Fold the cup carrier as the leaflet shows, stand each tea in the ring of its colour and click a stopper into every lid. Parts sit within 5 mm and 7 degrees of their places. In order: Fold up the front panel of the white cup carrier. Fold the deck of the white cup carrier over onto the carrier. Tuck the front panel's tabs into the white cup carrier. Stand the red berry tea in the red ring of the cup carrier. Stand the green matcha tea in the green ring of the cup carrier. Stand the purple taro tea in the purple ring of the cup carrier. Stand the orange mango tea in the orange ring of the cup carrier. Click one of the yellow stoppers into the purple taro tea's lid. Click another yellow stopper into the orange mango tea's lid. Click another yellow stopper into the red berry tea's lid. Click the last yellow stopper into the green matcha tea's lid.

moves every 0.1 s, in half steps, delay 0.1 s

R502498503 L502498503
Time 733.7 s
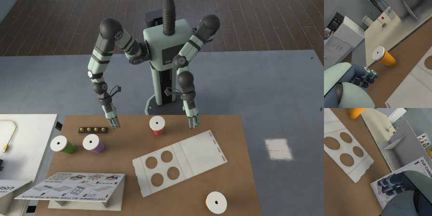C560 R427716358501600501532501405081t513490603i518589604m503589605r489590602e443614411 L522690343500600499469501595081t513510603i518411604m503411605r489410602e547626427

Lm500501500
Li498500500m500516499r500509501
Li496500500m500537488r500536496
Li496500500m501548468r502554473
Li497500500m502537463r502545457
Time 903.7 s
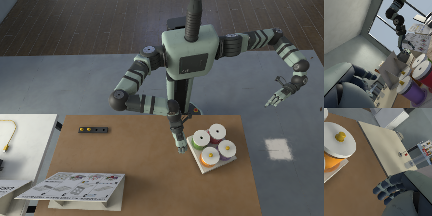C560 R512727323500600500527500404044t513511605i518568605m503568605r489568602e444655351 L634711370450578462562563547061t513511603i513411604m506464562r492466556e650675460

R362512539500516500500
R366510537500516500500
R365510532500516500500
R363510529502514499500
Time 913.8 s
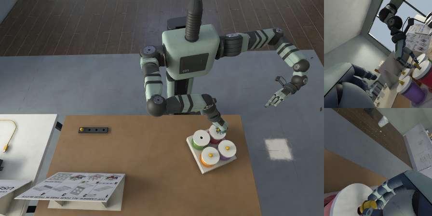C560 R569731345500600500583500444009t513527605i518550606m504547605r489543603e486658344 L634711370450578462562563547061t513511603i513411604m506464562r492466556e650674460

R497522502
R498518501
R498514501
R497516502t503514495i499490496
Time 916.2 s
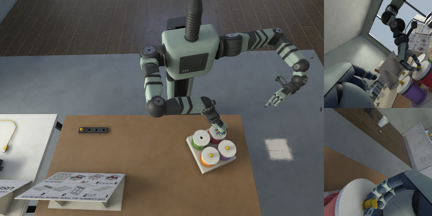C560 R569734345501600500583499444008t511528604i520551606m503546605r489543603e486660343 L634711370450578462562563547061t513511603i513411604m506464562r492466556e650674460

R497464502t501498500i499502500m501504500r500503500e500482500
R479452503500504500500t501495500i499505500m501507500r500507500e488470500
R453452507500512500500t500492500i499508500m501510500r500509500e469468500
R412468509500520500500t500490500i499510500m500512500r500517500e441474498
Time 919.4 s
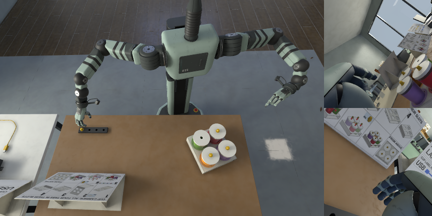C560 R370737365500600500456500410044t513511604i518568605m503567605r489568602e409670446 L634711370450578462562563547061t513511603i513411604m506464562r492466556e650674460

R418550507499518503500
R452572506499510503500
R480592502
R496576500
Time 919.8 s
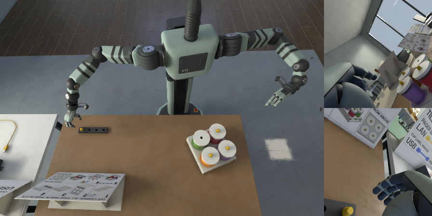C560 R351748367501600500444500417044t513511604i518568605m503567605r489568602e406673436 L634711370451578462562563547061t513511603i513411604m506464562r492466556e650674460

R500538500
hold
hold
hold
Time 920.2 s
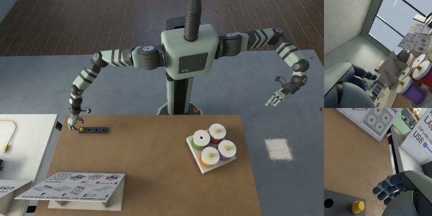C560 R350758367500600500444500417044t513511604i518568605m503567605r489568602e406677432 L634711370451578462562563547061t513511603i513411604m506464562r492466556e650674460

hold
R498524492t500503500i500498500m500498500r500498500
R491546485t500505500i500495500m500495500r500495500e502530464
R492548486t500505500r500495500
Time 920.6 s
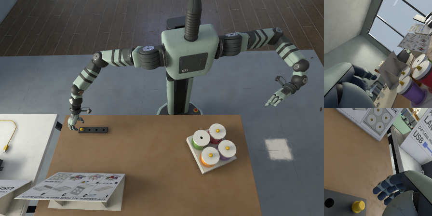C560 R350760367500600500444500417044t513511604i518567605m503567605r489567603e406678431 L634711370450578462562563547061t513511603i513411604m506464562r492466556e650674460

R496536493t500505500i500495500m500495500r500494500
R500520500t500504500i500495500m500496500r500495500
Rt500504500m500496500
Rt500501500i500499500m500500501
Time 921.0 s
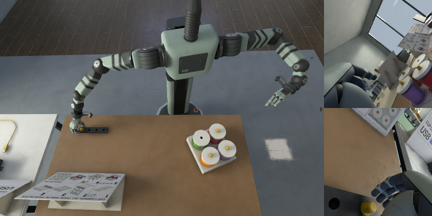C560 R349768365500600500444500417032t513517604i518561605m503561605r489561603e406683425 L634711370451578462562563547061t513511603i513411604m506464562r492466556e650674460

Rt500506499i500496499m500499500r500495500
Rt500502500i500497500m500498500r500496500
Rt500504500i500495500m500495500r500494500
Rt500503500m500495500r500494500
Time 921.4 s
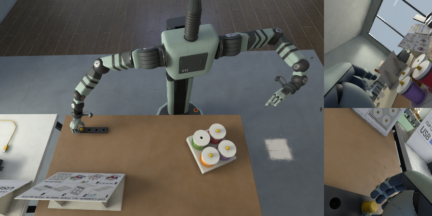C560 R349768365500600500444500417025t513521604i518557605m503559605r489556603e406683426 L634711370451578462562563547061t513511603i513411604m506464562r492466556e650674460

Rt500504500i500495500m500495500r500494500
Rt500504500i500495500m500495500r500494500
Ri500495500m500495500r500494499
Rt500503500i500495500m500495500r500494499
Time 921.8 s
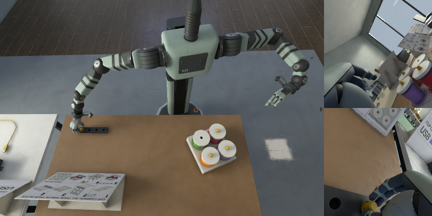C560 R349768365500600500444500417017t513524604i518553605m503554605r489550603e406683426 L634711370451578462562563547061t513511603i513411604m506464562r492466556e650674460

Rt500504500m500495500r500495500
Rt500499500i500500499m500495500
Rt500504499i500497499m500499499r500499500
Rt501511497i499494498m500498498
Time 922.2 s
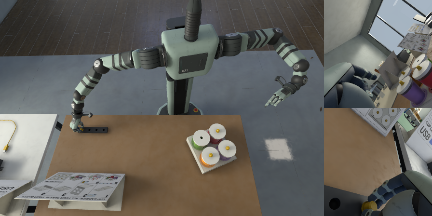C560 R349768365500600500444500417011t513525605i518549606m503549606r489544602e406683426 L634711370451578462562563547061t513511603i513411604m506464562r492466556e650674460

Rt501514496i499493498m500498498
hold
Ri500491497m500496498
Rt501512496
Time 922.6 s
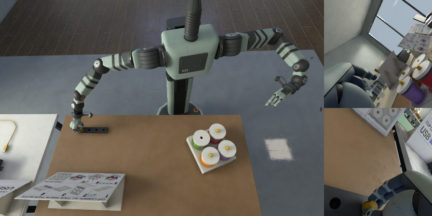C560 R349768365500600500444500417009t513527604i517549605m503549605r489543602e406683426 L634711370451578462562563547061t513511603i513411604m506464562r492466556e650674460

hold
R501494502t501513496
R501490502
R499484503
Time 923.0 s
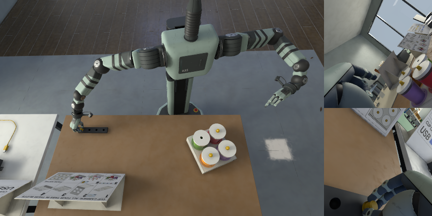C560 R349768365500600500444500417009t513527604i518549605m503548605r489543602e406683426 L634711370451578462562563547061t513511603i513411604m506464562r492466556e650674460

R500476500
R501460502
R501450502
R499464503
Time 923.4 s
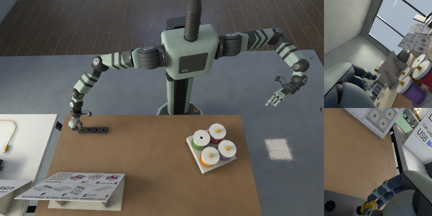C560 R349762365500600500444500417008t513528604i518549605m503549605r489543602e405679428 L634711370451578462562563547061t513511603i513411604m506464562r492466556e650674460

R501486502
hold
hold
R501458502t501514495i499490496
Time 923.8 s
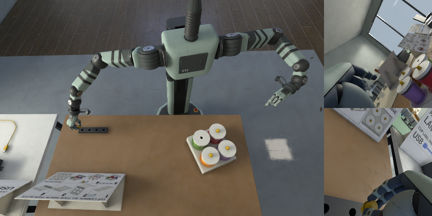C560 R349758365500600500444500417008t513528604i518549605m503549605r489543602e405677430 L634711370451578462562563547061t513511603i513411604m506464562r492466556e650674460

R510418501e502470534
R536414497500496500500t502515495i499489496m501495498e505474544
R566434493500490500500t502515495
R602456488500484500500
